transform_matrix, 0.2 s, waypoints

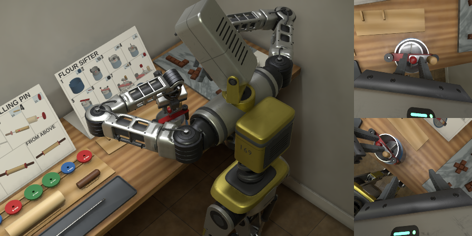R 357 -148 248, 20 28 -94, 80 -60 0, 80. L 352 19 174, 31 -13 -94, -38 -92 0, 29. Base. Camera -673 900 1475, 53 -47 -71, -71 -71 -6
right matrix: 0.562 0.802 0.202 0.357 0.753 -0.597 0.276 -0.148 0.342 -0.004 -0.940 0.248; gripper: 0.080
left matrix: 0.871 -0.383 0.307 0.352 -0.359 -0.924 -0.132 0.019 0.334 0.005 -0.943 0.174; gripper: 0.029
base: 0.000 0.000 0.000

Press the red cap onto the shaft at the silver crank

right matrix: 0.562 0.802 0.201 0.357 0.753 -0.597 0.277 -0.148 0.342 -0.004 -0.940 0.247
left matrix: 0.871 -0.383 0.307 0.351 -0.359 -0.924 -0.132 0.020 0.335 0.005 -0.942 0.188
